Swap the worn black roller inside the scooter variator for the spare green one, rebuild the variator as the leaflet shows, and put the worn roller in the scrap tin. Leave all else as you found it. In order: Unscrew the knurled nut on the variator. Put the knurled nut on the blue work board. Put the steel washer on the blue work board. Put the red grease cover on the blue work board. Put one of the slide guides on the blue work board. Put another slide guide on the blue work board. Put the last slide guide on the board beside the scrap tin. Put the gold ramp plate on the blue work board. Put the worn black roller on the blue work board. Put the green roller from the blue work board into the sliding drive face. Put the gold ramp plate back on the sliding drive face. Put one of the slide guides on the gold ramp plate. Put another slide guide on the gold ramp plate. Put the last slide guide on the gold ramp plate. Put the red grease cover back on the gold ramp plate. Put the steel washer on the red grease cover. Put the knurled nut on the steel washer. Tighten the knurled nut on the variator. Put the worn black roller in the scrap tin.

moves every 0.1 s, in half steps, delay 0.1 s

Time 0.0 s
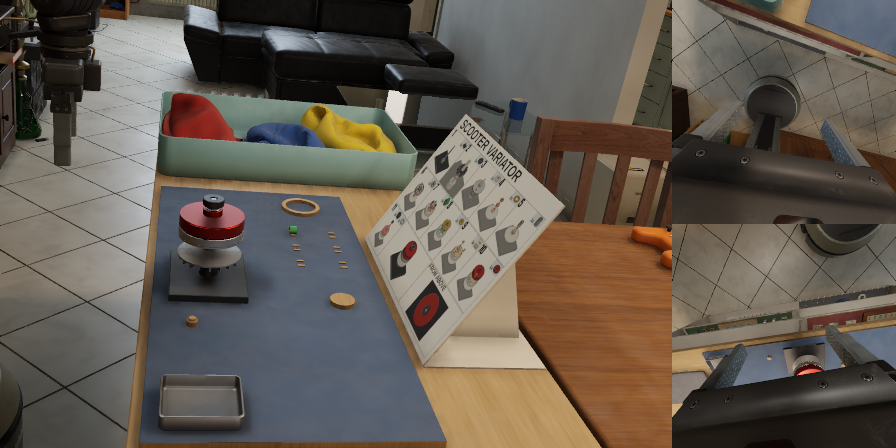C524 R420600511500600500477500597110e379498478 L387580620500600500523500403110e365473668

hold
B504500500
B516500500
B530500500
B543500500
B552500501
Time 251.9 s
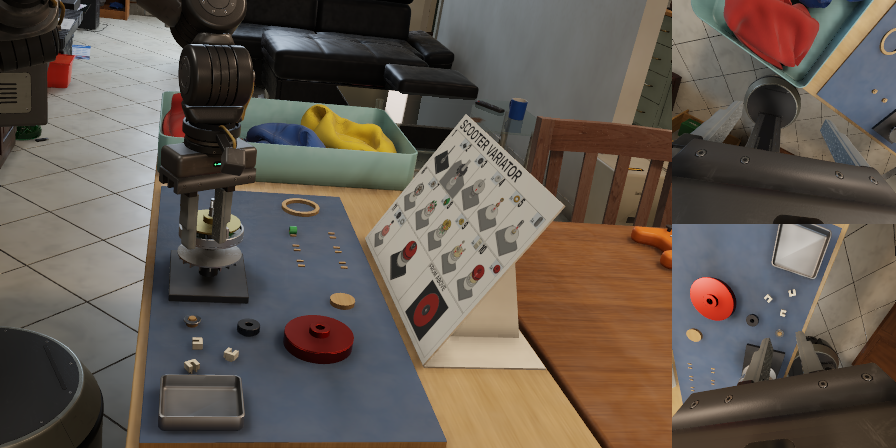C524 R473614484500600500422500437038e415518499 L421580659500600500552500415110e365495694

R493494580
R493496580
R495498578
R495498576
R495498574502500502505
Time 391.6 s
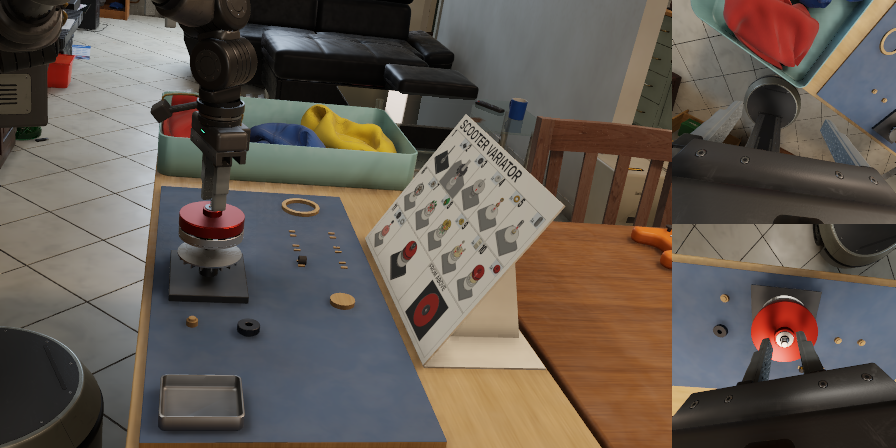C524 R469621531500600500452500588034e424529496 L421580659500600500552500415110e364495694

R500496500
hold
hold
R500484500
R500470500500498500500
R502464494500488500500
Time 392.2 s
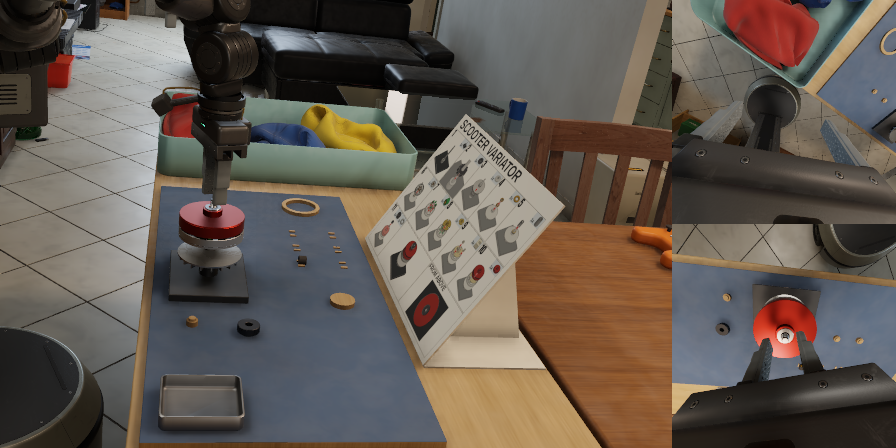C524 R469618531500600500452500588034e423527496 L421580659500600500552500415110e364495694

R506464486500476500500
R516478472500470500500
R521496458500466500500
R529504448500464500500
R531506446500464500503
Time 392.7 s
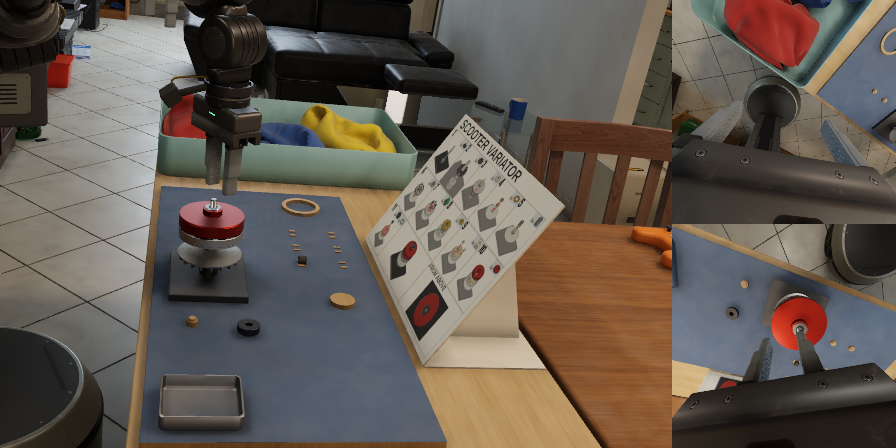C524 R473613524500600501432500573034e420524497 L421580659500600500552500415110e364495694

R533506444498464500500
R535504442498462498504
R535510442500464498500
R533520444500464500500
R531538452498464500500
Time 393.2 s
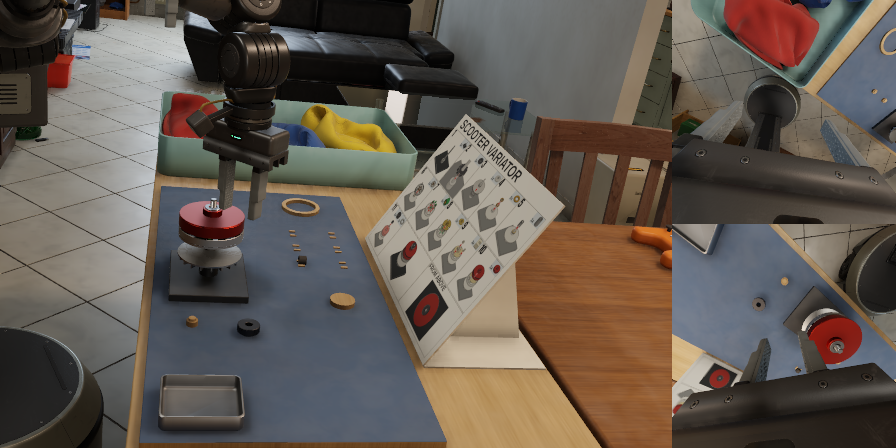C524 R482615508500600501411499546039e423525498 L421580659500600500552500415110e364495694

R525554460498464498505
R524560466500464498500
R520560468500464498500
R516562474498464500500
R512564482498464500500
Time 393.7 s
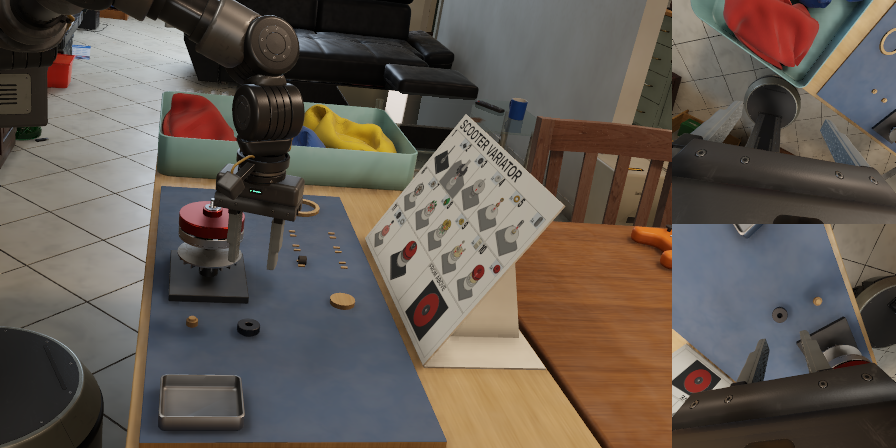C524 R488630498500600501401500514044e430533497 L421580659500600500552500415110e364495694

R506562490500464498500
R500556496500464498500e514524498
R498550500500468498500
R498546502500472500500
R498538502500484500500
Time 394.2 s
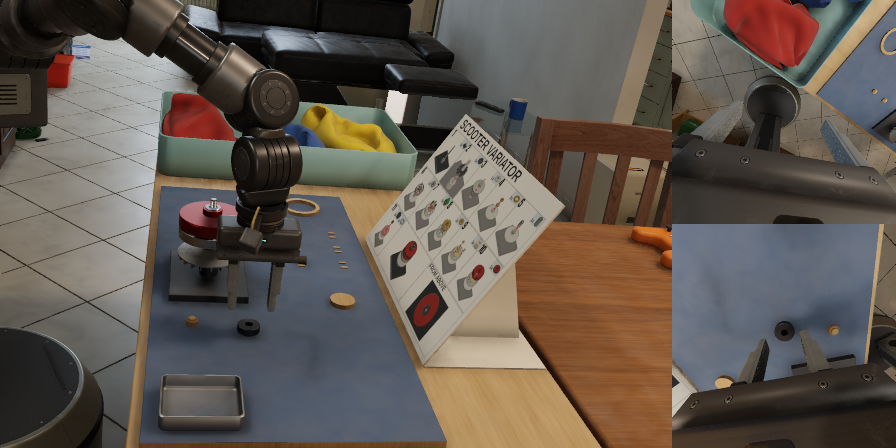C524 R489645496500600501402500482044e436541497 L421580659500600500552500415110e364495694

R500532500
R500524500
R500516500
R500512500
R500510500
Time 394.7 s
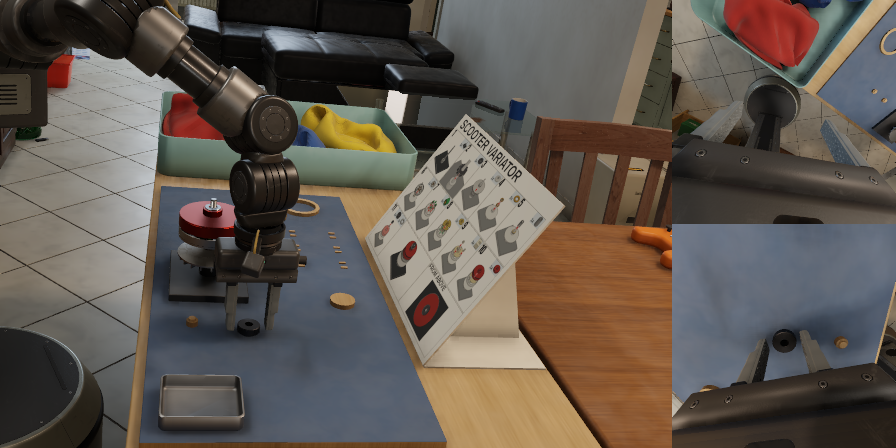C524 R489653496500600501403500477044e438546496 L421580659500600500552500415110e364495694

R500506500
hold
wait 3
R498500502500498500496
hold
hold
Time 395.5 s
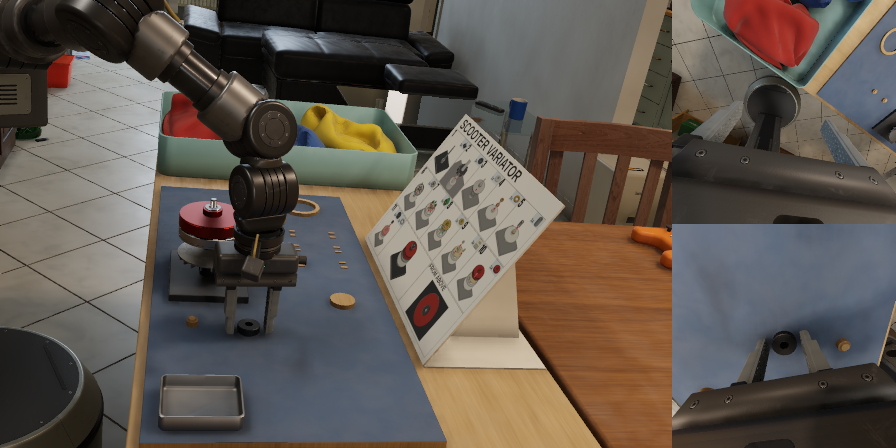C524 R489654496500600501403500476044e438547496 L421580659500600500552500415110e364495694

R500498502
hold
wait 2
R500500500500500500496
hold
R500500500500500500496
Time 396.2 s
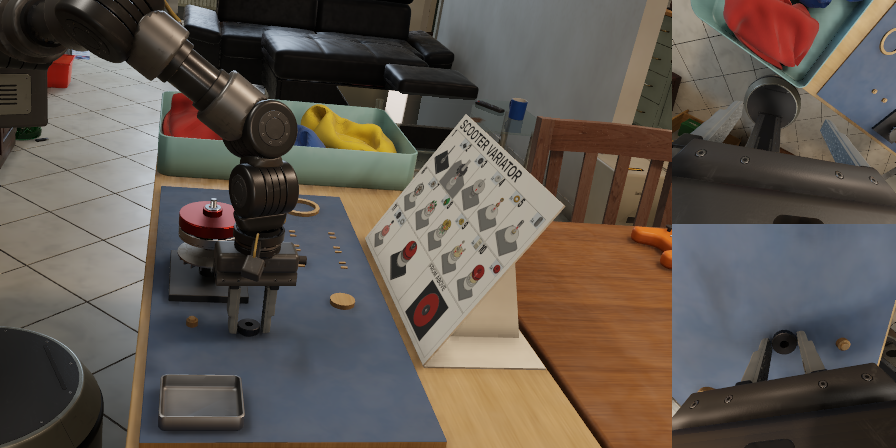C524 R489654496500600501403500476036e438547496 L421580659500600500552500415110e364495694

hold
R498500500500500500496
hold
hold
hold
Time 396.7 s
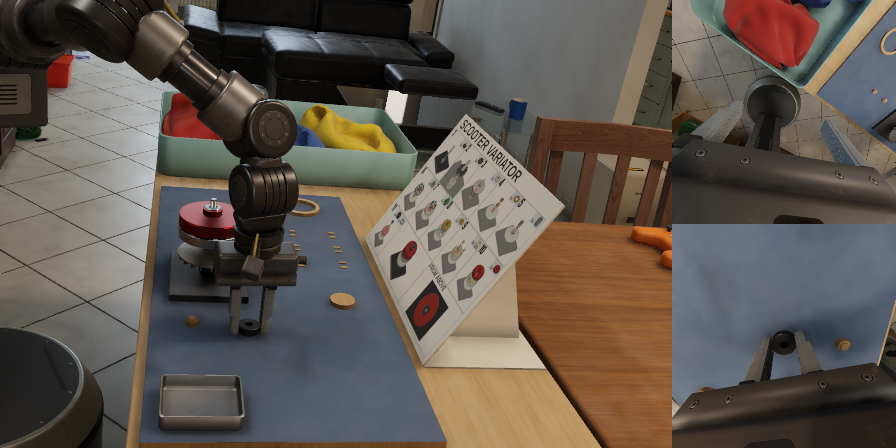C524 R489654496500600501403500476031e438547496 L421580659500600500552500415110e364495694

R500486502500500500496
R500474502
R500462500
R498456500
R498448500
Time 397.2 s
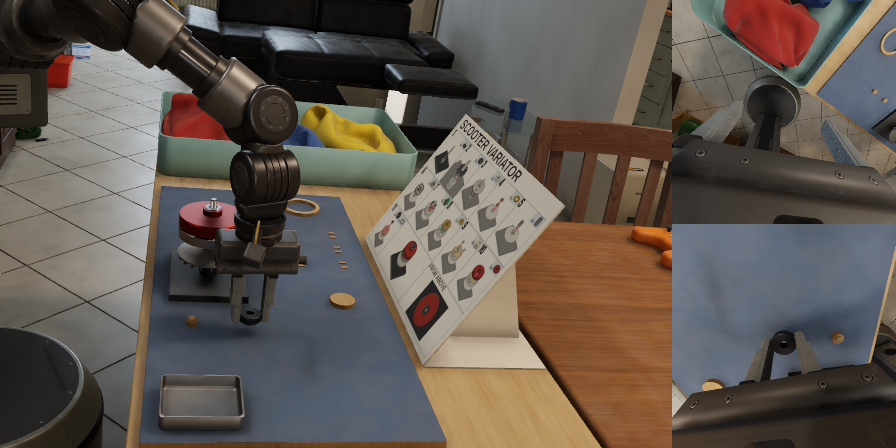C524 R489648496500600501403500476031e437544496 L421580659500600500552500415110e364495694

R498444502
R498442500
R498438498
R498434500
R498430502
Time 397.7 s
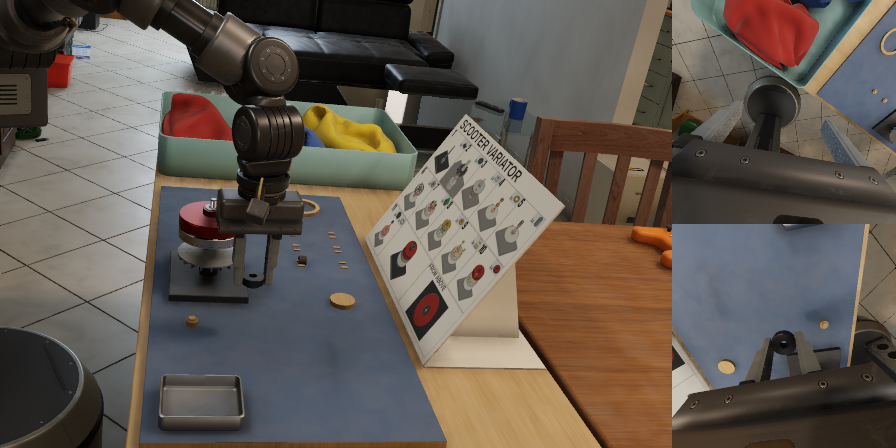C524 R489632496500600501403500476031e433534499 L421580659500600500552500415110e364495694

R498428504
R494430510
R484444528e478456518
R475462548
R469478558
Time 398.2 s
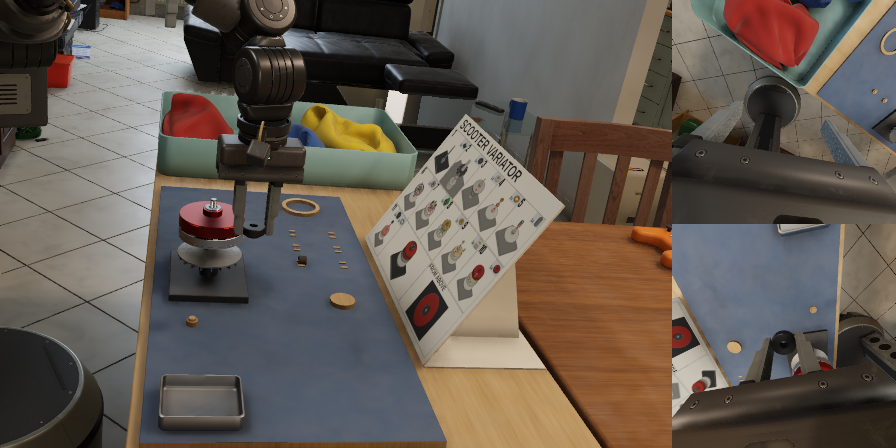C524 R486616500500600500403500476031e427522503 L421580659500600500552500415110e364495694

R465486562500500500500
R465490562
R463490560
R467490558
R469492556
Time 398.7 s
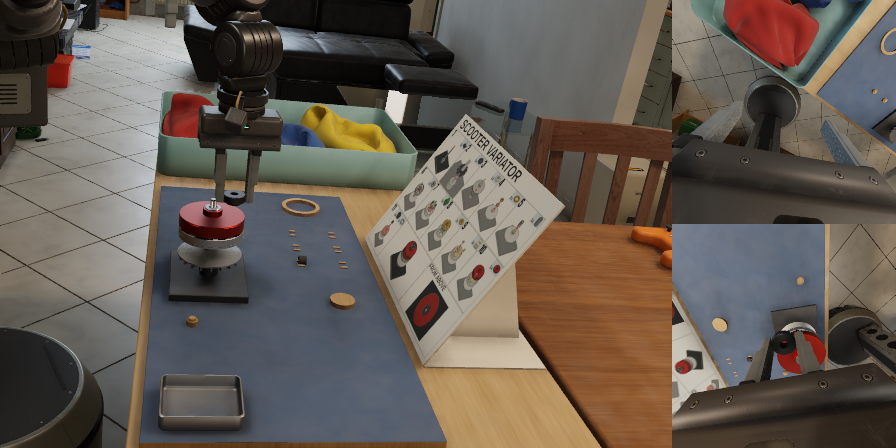C524 R477612517500600500403500476031e421517503 L421580659500600500552500415110e364495694

R471494552
R473494548
R477498542
R480506534
R488518520
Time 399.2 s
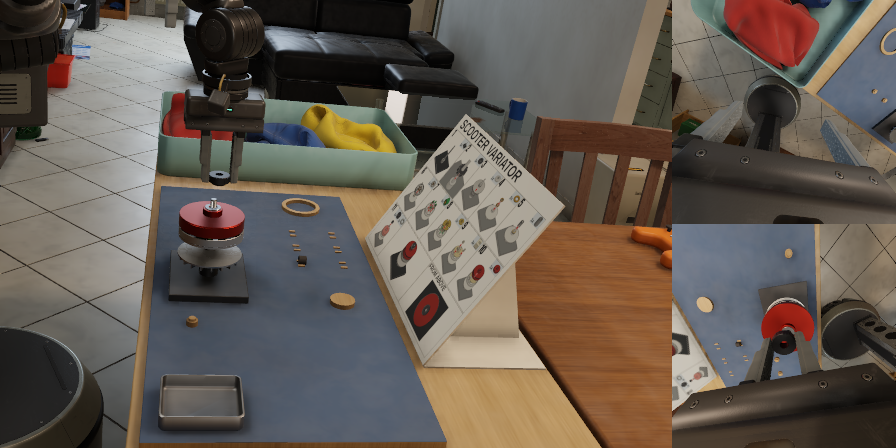C524 R470611530500600500403500476031e419514504 L421580659500600500552500415110e364495694

R494526508
R500524502
R500518500
R500512500
R500508502
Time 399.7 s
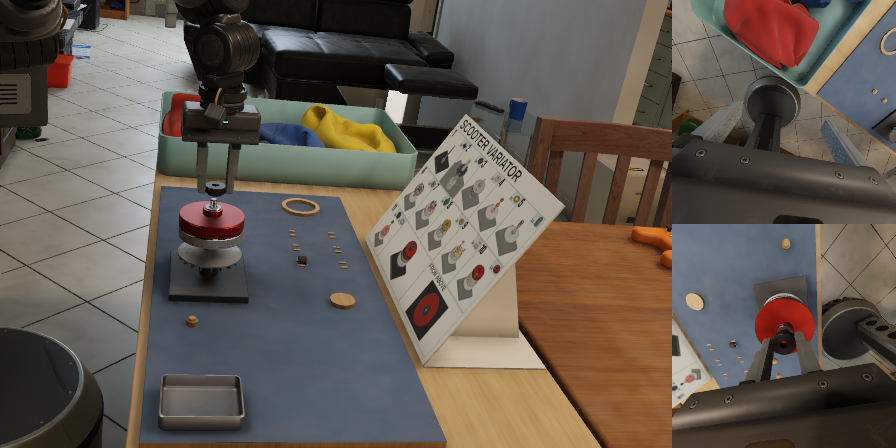C524 R469617532500600501403500476031e421517503 L421580659500600500552500415110e364495694

R500504502
R500502500
hold
R500500500
hold
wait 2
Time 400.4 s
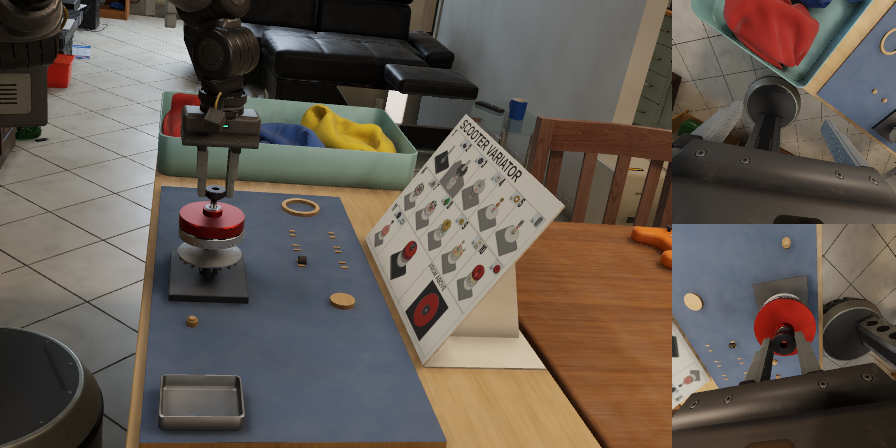C524 R470618532500600500403500476031e422518503 L421580659500600500552500415110e364495694

R498500500
hold
R498500500
R498500500
R498502500
hold
R500502500
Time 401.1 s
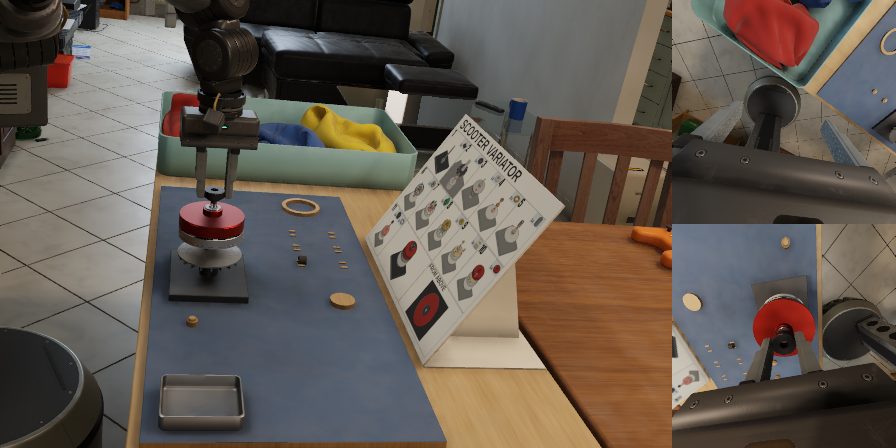C524 R469619532500600500403500476031e422519502 L421580659500600500552500415110e364495694

R500504500
hold
R500502500
R498502500
R498504500
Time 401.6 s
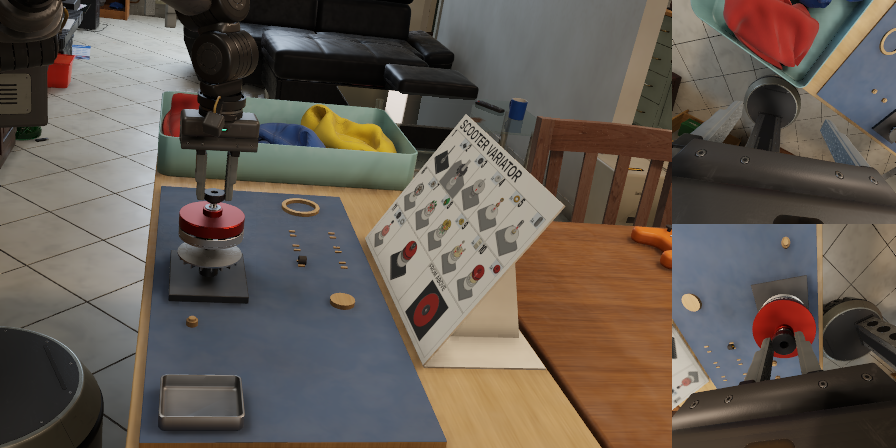C524 R469620532500600500403500476031e422519502 L421580659500600500552500415110e364495694

hold
R500502500
hold
R500502500
hold
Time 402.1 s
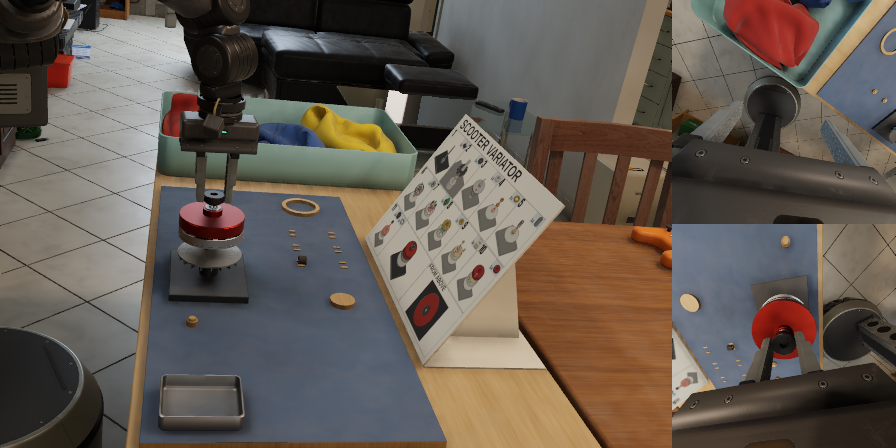C524 R469620532500600500403500476031e423520502 L421580659500600500552500415110e364495694

hold
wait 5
R498500500500500500490
hold
hold
hold
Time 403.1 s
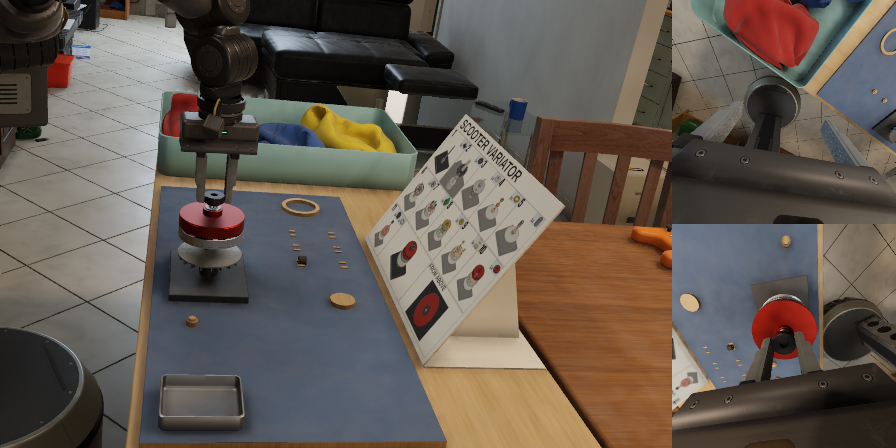C524 R469620532500600501403500476030e423520502 L421580659500600500552500415110e364495694

hold
R500500500500502500505
hold
R500500500500500500500
hold
R498500500
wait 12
R498500500500506500500
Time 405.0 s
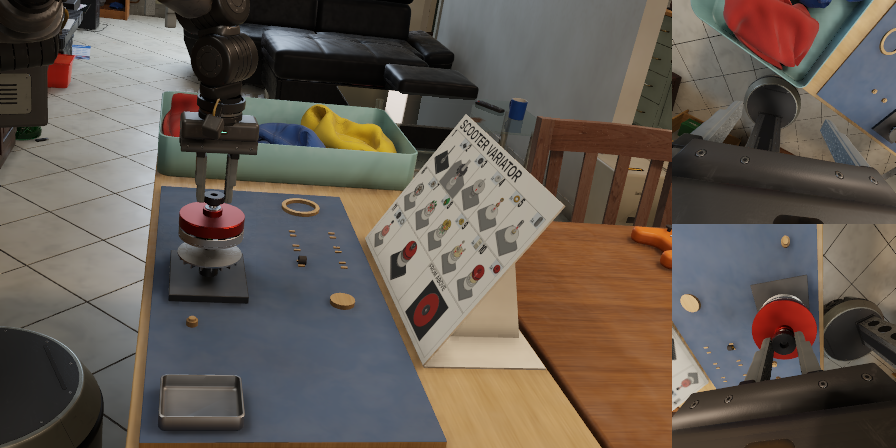C524 R469620532500600501403500477031e423520502 L421580659500600500552500415110e364495694

R498500500500518500500
R498500500500528500500
R498500500500532500500
R498500500500532500500
R498500500500532500500
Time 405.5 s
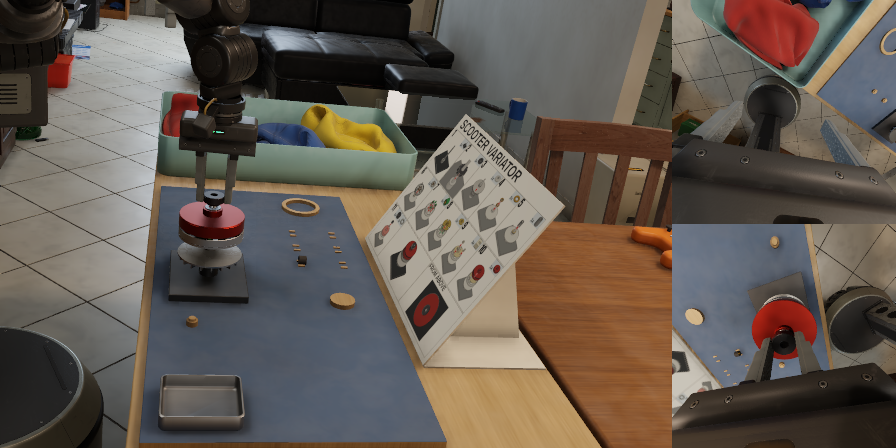C524 R469620532500600501400500494031e423520501 L421580659500600500552500415110e364495694

R498500500500532500500
R498500500500532500500
R498500500500532500500
R498500500500530500500
R498500500500530500500
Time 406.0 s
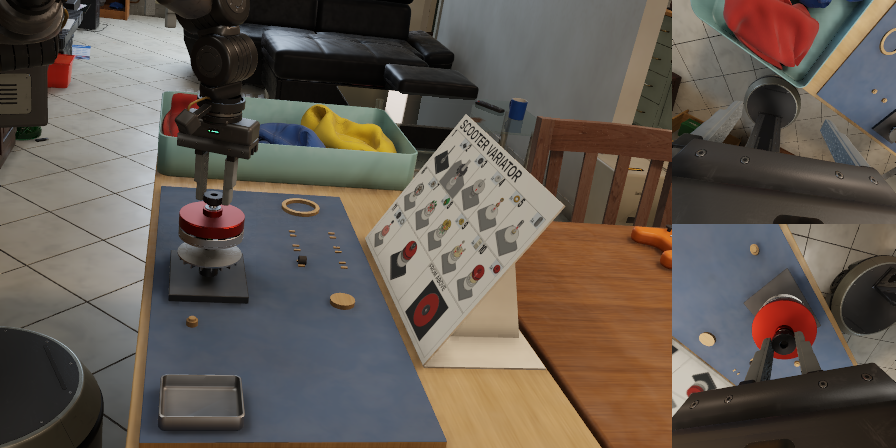C524 R469620532500600500403500524031e423521501 L421580659500600500552500415110e364495694

R498500500500532500500
R498500500500532500500
R498500500500532500500
R498500500500532500500
R498500500500532500500
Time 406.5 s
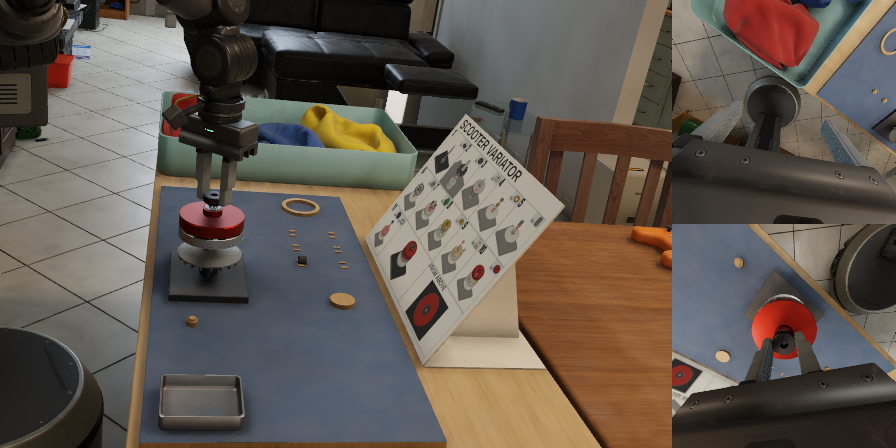C524 R469620532500600500414500550031e423522500 L421580659500600500552500415110e364495694

R498500500500530500500
R498500500500530500500
R498500500500524500500
R498500500500512500500
hold
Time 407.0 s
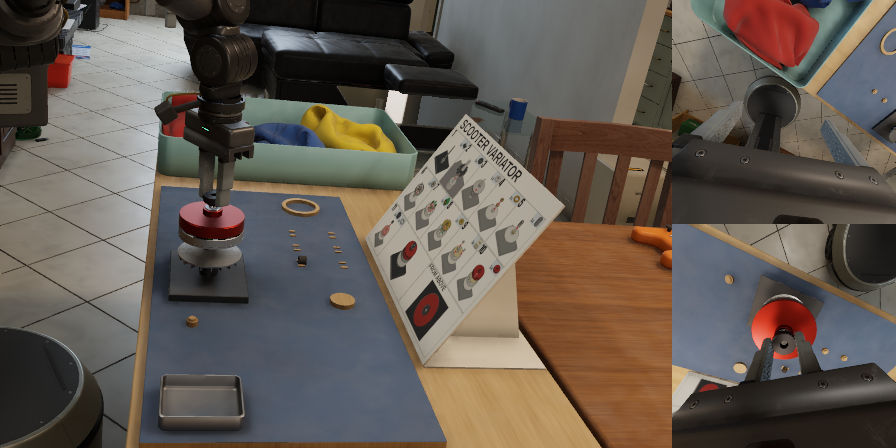C524 R469621532500600500430500572031e423523500 L421580659500600500552500415110e364495694

hold
R498500500500504500500
R498500500500526502500
R498500500500548502500
R498500500500560500500
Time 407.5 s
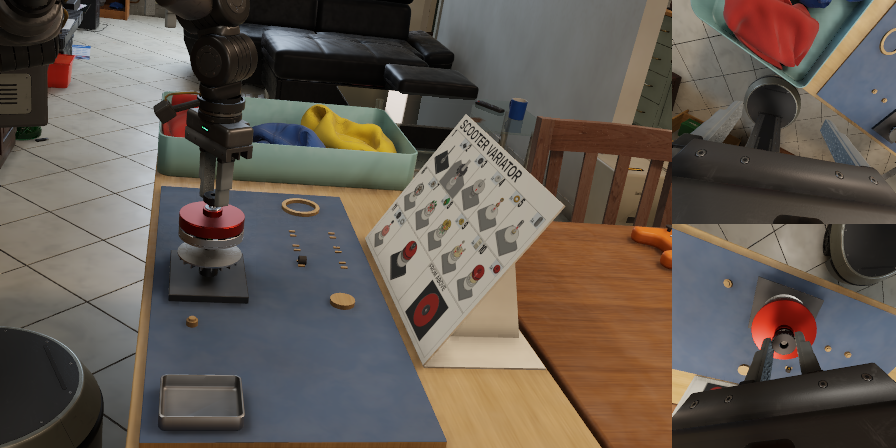C524 R469621532500600500437500578031e423523500 L421580659500600500552500415110e364495694

R498500500500562500500
R498500500500562500500
R498500500500558500500
R498500500500536500500
hold
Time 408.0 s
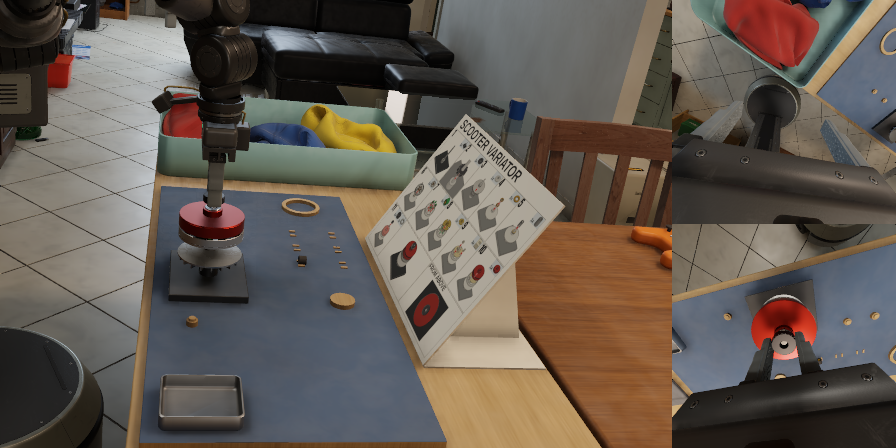C524 R469621532500600500488500599030e423524498 L421580659500600500552500415110e364495694

hold
hold
R500500500500500500517
hold
hold
hold
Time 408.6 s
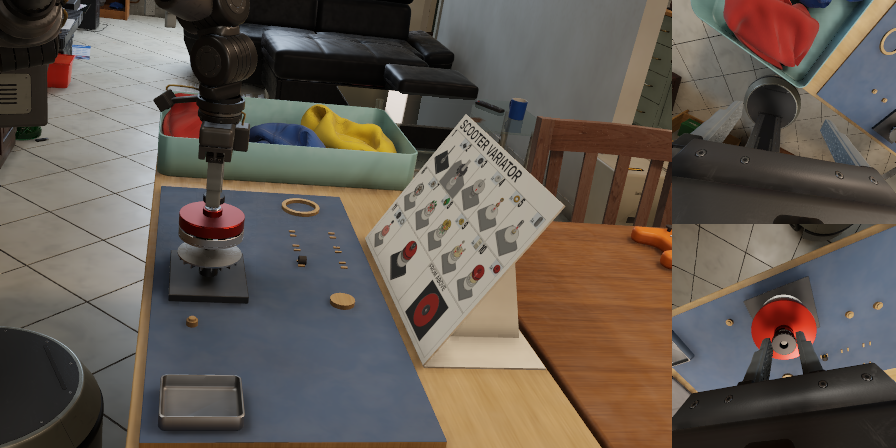C524 R469621532501600500494500600040e423525498 L421580659500600500552500415110e364495694

hold
hold
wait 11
R498498500500486500500
R498498500500462500500
R500500502500444500500
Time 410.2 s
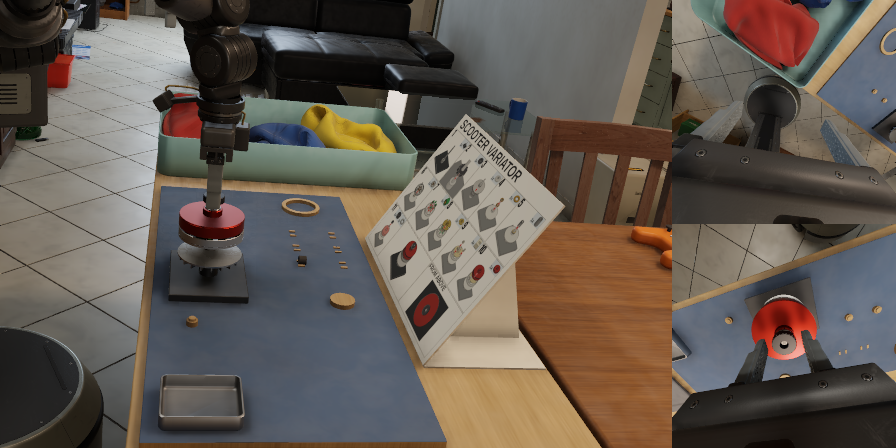C524 R469620532501600500486500599047e423524498 L421580659500600500552500415110e364495694

R500500502500438500500
R500500500500438500500
R500500500500438500500
R500498500500438500500
R500498500500438500500
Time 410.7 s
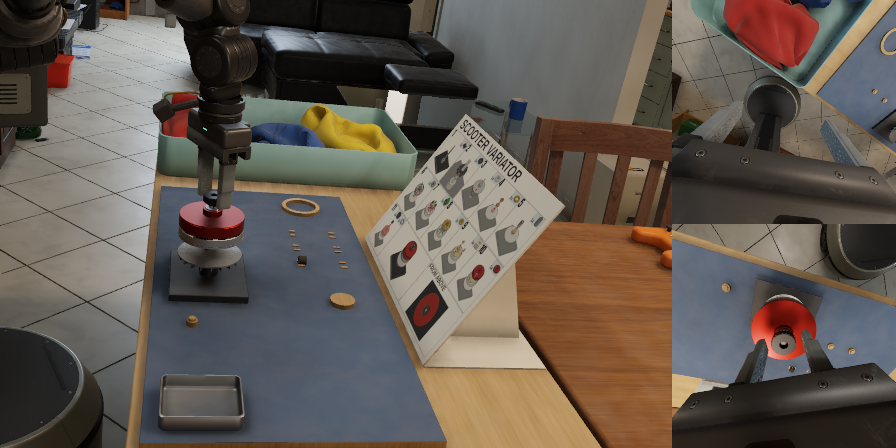C524 R469621532500600501434500575047e423524499 L421580659500600500552500415110e364495694

R498500500500440498500
R500500500500438498500
R500500500500438500500
R500500500500438500500
R500498500500438500500
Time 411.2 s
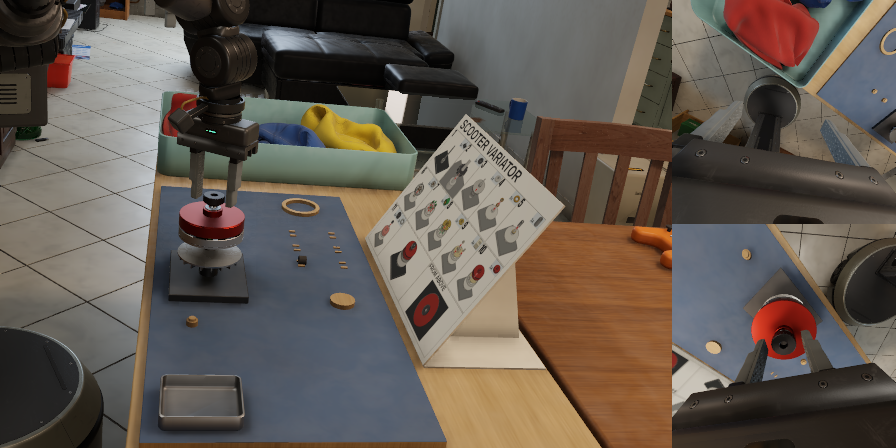C524 R469621532500600501404500527047e423523499 L421580659500600500552500415110e364495694

R500498500500438500500
R500500502500438500500
R500500502500440500500
R500500500500438498500
R500500498500438498500
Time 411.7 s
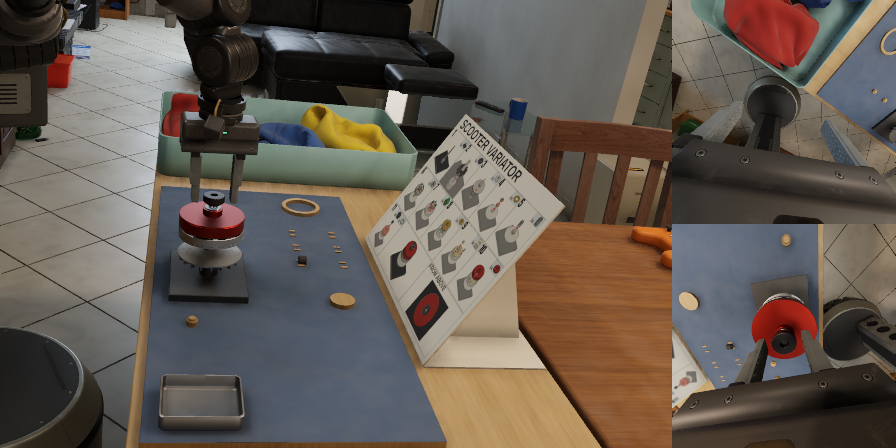C524 R469620532500600501405500470047e423522500 L421580659500600500552500415110e364495694

R498500500500438500500
R498500500500438500500
R500500502500438500500
R500498500500438500500
R500498500500440500500
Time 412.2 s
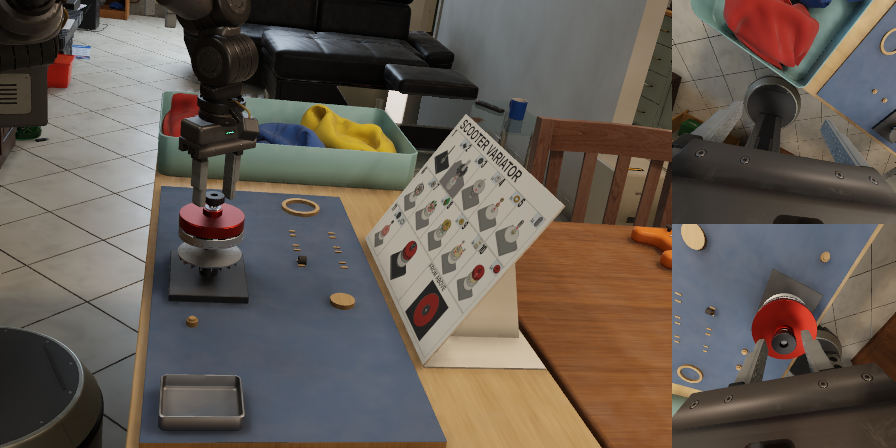C524 R469621532500600501437501422047e423522501 L421580659500600500552500415110e364495694

R500500500500438498500
R500500500500438498500
R498500500500438500500
R498500500500438500500
R500498500500452500500
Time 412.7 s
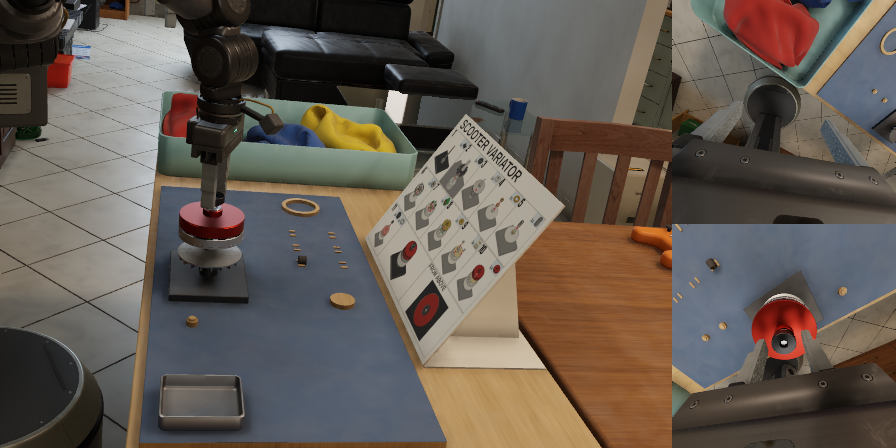C524 R469621532499600501490501400047e423521501 L421580659500600500552500415110e364495694

R500498500500478500500
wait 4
R500500502
hold
R500500500
hold
